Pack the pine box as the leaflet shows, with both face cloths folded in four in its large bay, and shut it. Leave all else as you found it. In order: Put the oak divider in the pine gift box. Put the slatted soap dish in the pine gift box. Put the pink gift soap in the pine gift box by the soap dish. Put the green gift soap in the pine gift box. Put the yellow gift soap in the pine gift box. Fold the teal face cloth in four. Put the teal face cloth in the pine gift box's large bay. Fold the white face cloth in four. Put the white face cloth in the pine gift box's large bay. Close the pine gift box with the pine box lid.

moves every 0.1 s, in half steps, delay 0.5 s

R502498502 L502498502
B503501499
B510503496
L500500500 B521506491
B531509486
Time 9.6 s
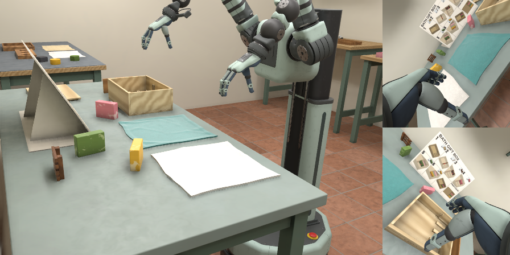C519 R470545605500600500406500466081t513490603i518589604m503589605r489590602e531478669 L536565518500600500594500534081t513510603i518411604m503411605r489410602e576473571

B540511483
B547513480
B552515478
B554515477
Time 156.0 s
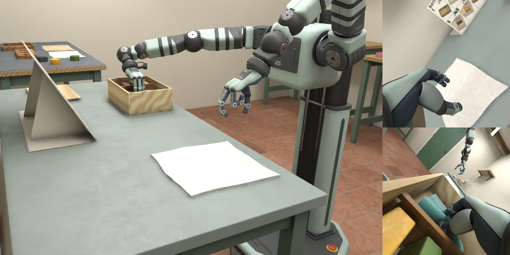C519 R452594607513596474545471416004t512526605i518543606m503543606r489539603e506544647 L532571486500600500593500537050t512492605i520429605m505429605r492466556e606477513

Rt500482500i499519499m500520499r500520499
Rt500485500i499516498m500513499r502511499
Rt500494500i499507499r501508499
Ri500503500m500501500
Rt500499500
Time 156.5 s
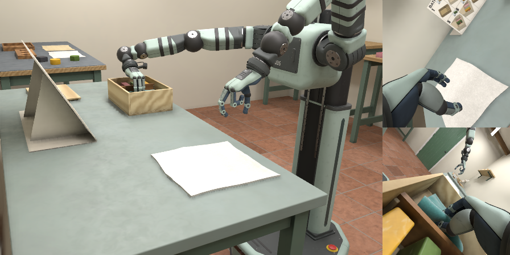C519 R452594607513596474545471416008t513527604i519547606m503548606r488545604e506544647 L532571486500600500593500537050t512492605i520429605m505429605r492466556e606477513

Ri500499500
hold
hold
hold
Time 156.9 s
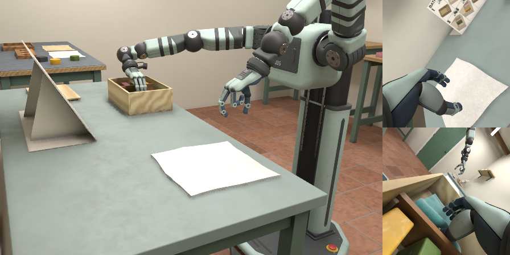C519 R452594607513596474545471416044t513511605i518567605m503568605r489564603e506544647 L532571486500600500593500537050t512492605i520429605m505429605r492466556e606477513

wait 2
Rt500500499
R506496501
R506494501
R504492502
R504490502
R506490499
R506486499t500500501
R506484499
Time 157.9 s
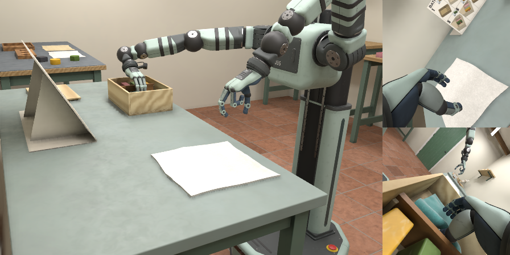C519 R452594607513596474545471416044t513511604i518568605m503568605r489568602e506544647 L532571486500600500593500537050t512492605i520429605m505429605r492466556e606477513

R506480499
R506480499
R506478501
R506478501
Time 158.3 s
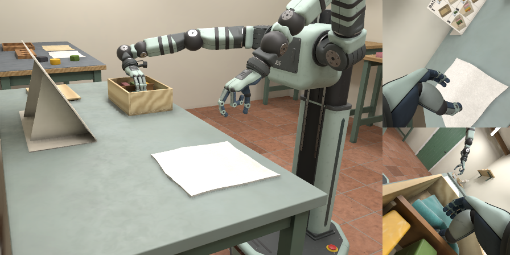C519 R452592607513596474545471416045t513510604i518568605m503568605r489568602e506543647 L532571486500600500593500537050t512492605i520429605m505429605r492466556e606477513

R506482501
R506484499
hold
hold
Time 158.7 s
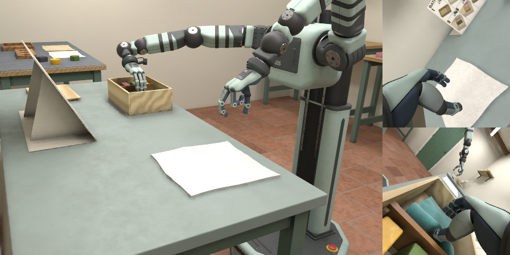C519 R452589607513596474545471415045t513510605i518568605m503568605r489568602e506540648 L532571486500600500593500537050t512492605i520429605m505429605r492466556e606477513

hold
R504492500
R504486500502502500500
R506476499504504502500
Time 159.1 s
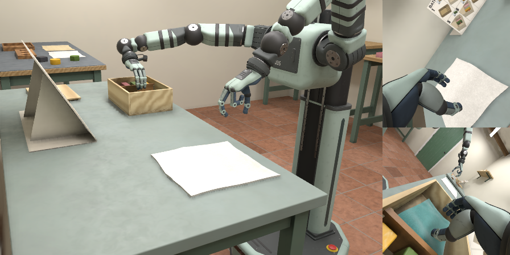C519 R452585607513596474545471416045t513510605i518568605m503568605r489568602e506537650 L532571486500600500593500537050t512492605i520429605m505429605r492466556e606477513

R506466497508506503500
R505454494511510507500
R505448490515516509500
R507448485517522507500
R506454481517526507500
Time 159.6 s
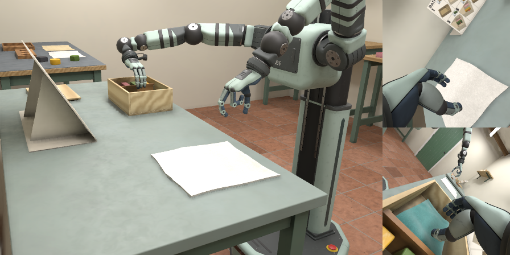C519 R452584607513596474544471415045t513510605i518568605m503568605r489568602e506536650 L532571486500600500593500537050t512492605i520429605m505429605r492466556e606477513

R504464480516528505500
R502472480514528505500
R502482482510524503500
R503488486508518501500
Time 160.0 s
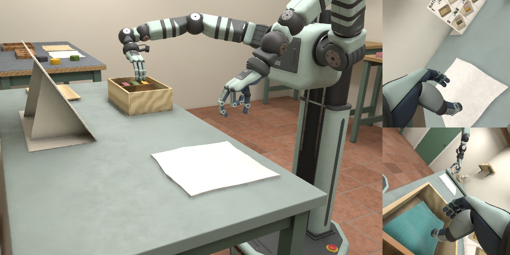C519 R452576606508598481539479410045t513510605i518568605m503568605r489568602e508524654 L532571486500600500593500537050t512492605i520429605m505429605r492466556e606477513

R503494490506514501500
R501496494504508502500
R502498498
hold
